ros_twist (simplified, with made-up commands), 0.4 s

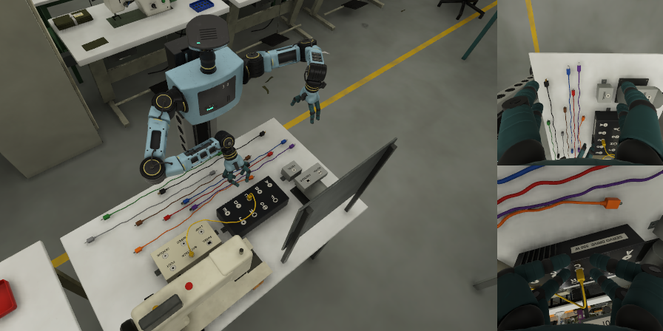R 418 -90 107, 46 7 -89, 19 97 17, 21, tips 19 -19 109, 19 19 109, -19 22 131, -19 -23 131. L 372 310 276, 0 0 -100, 100 0 0, 112, tips 19 66 131, 19 -66 131, -19 -66 131, -19 66 131. Base. Camera 969 -558 1306, -41 38 -83, 61 79 6

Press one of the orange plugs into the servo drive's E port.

right_twist: {linear: {x: -0.028, y: 0.038, z: 0.005}, angular: {x: 0.38, y: 0.30, z: -0.35}}
right_gripper: {position: 0.021}
right_thumb: {thumb_x: 0.000, thumb_y: 0.000, thumb_z: 0.000}
right_index: {index_x: 0.000, index_y: 0.000, index_z: 0.000}
right_middle: {middle_x: 0.000, middle_y: 0.000, middle_z: 0.000}
right_ring: {ring_x: 0.000, ring_y: 0.000, ring_z: 0.000}
left_twist: {linear: {x: 0.000, y: 0.000, z: 0.000}, angular: {x: 0.00, y: 0.00, z: 0.00}}
left_gripper: {position: 0.112}
left_thumb: {thumb_x: 0.000, thumb_y: 0.000, thumb_z: 0.000}
left_index: {index_x: 0.000, index_y: 0.000, index_z: 0.000}
left_middle: {middle_x: 0.000, middle_y: 0.000, middle_z: 0.000}
left_ring: {ring_x: 0.000, ring_y: 0.000, ring_z: 0.000}
cmd_vel: {linear: {x: 0.000, y: 0.000}, angular: {z: 0.000}}
